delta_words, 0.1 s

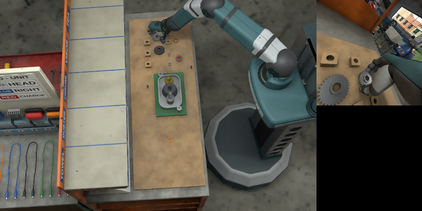R -86 1801 1114, 0 100 0, -77 0 64, 39, tips 15 18 124, 24 72 125, 7 72 125. Camera 1827, -4 93 37, 100 4 0

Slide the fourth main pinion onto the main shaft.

R down 1 tipaway 0 close 16t501509499i499496500m500496499
